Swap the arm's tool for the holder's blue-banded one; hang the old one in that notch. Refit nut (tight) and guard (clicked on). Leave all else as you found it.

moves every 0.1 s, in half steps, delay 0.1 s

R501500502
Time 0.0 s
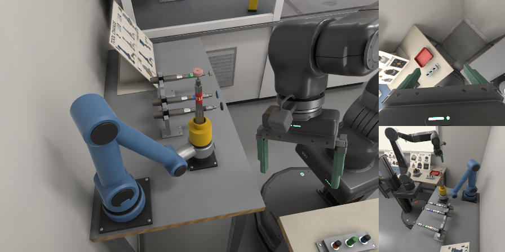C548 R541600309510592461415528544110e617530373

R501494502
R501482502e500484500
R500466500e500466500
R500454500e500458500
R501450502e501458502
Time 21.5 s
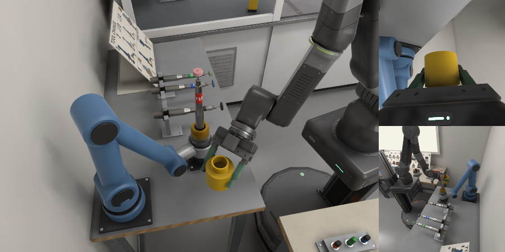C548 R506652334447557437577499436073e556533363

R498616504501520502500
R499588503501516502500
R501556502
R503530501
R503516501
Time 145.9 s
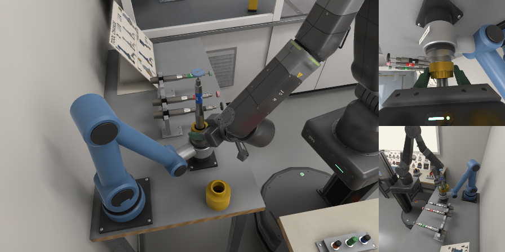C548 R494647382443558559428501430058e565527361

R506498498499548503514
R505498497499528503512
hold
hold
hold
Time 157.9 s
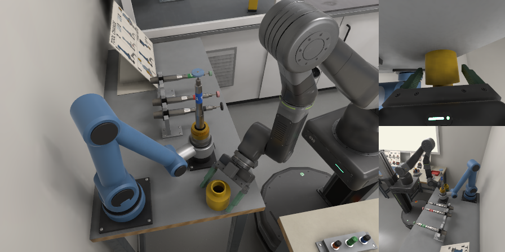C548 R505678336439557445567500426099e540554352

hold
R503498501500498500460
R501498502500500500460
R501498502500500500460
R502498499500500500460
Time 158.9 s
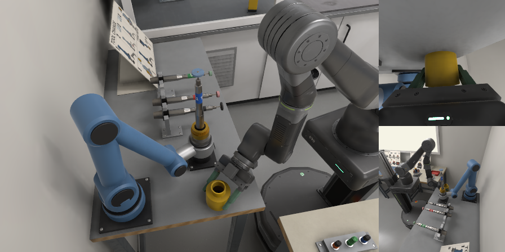C548 R505678335440557444568500426073e541554352

hold
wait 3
R503484501
R503462501500498500500
R504422499500490500500
R503386498498482501500
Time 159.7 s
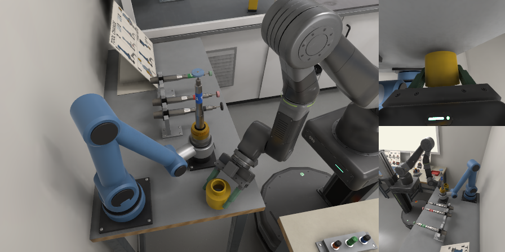C548 R506674335440557444568500427073e543550354

R504372499498480501500
R504372499500480500500
R504372499500482500500
R503372501498484501500
R502372499498490501500
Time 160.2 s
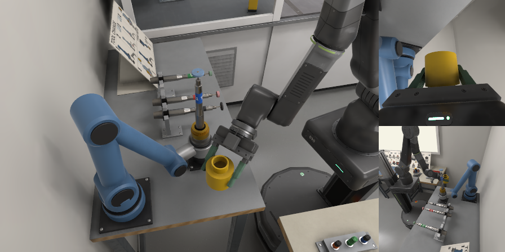C548 R506638335451557434580500440073e574519373

R502372499500494500500
R503372498
R503372501
R502374506498500501500
R497378514498502501500
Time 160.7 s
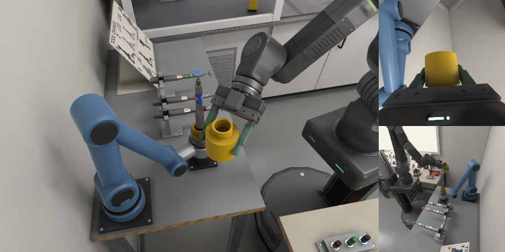C548 R506606335453557433582500443073e599510378

R489392537499508498500
R481410561499514498500
R472438584498520501500
R470464598500524500500
R467484605500524500500
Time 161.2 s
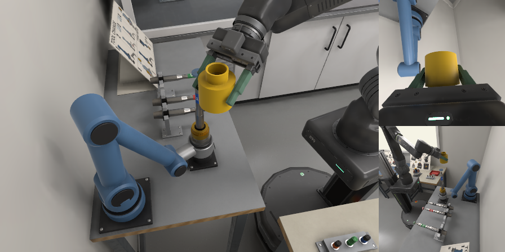C548 R503580348447557437576500435073e615507381

R467496605500524500500
R469506596500524500500
R473512581501520502500
R484516547501512502500
R496518515
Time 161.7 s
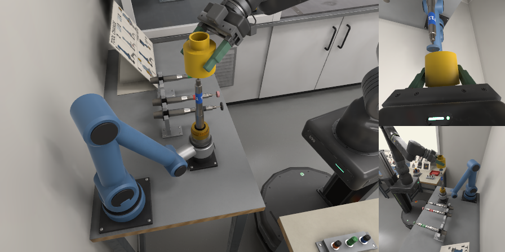C548 R494579375435557450561500421073e612507385

hold
hold
R502500499
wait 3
R501500497
hold
R502500496
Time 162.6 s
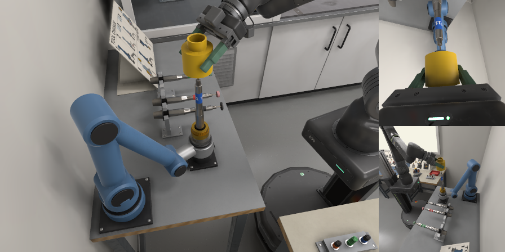C548 R493581377434557451559500420073e610507385

hold
hold
hold
R500512500
R503528501
R503548501
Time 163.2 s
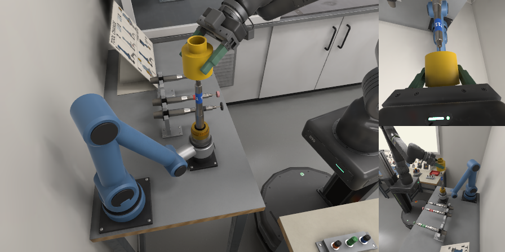C548 R493585377434557451559500420073e609508386

R502558499
R499554498
R502542499
R503528501
R502518499
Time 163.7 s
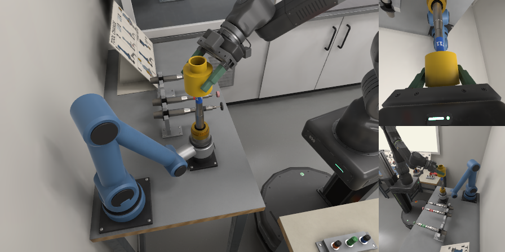C548 R493597377434557451559500420073e602509387

R502514499
R503512498
R502506499
hold
hold
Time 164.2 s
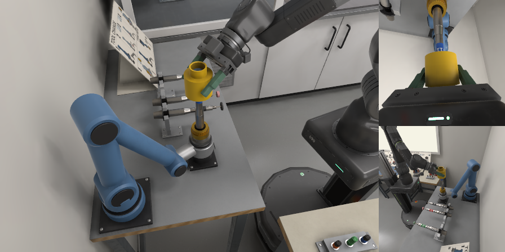C548 R493600377434557451559500420073e600510388

hold
R503522498
R502550499
R499586498
R501616497
R501630497
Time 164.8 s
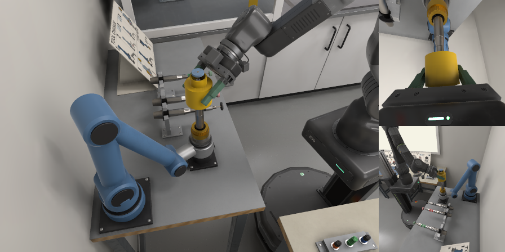C548 R493611377434557451560500420073e592512389

R502628499
R502614499
R502592499
R503560498
R504534499
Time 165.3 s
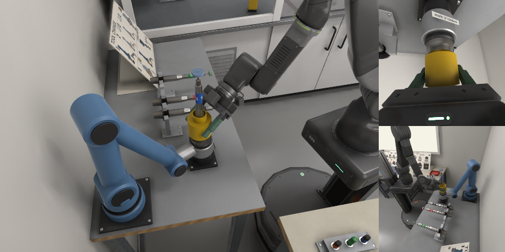C548 R493645376434556451559500420073e562528391

R503522501
R502518499
hold
R502506499
hold
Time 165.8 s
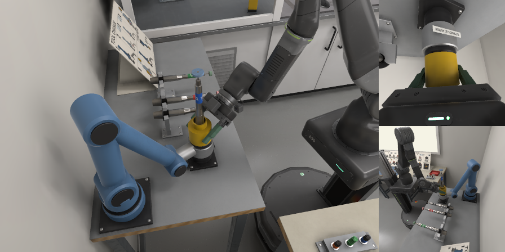C548 R493649377433555451559500419073e559530392

hold
R501500497
R501498497
R501496497
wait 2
R501496497501500497526
hold
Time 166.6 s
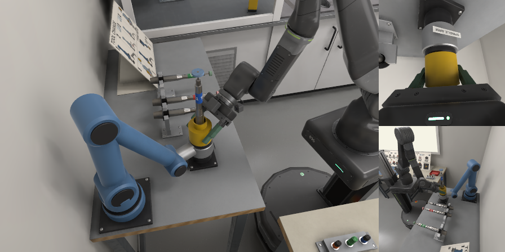C548 R493649377433556451559500419073e559530392

hold
hold
hold
hold
hold
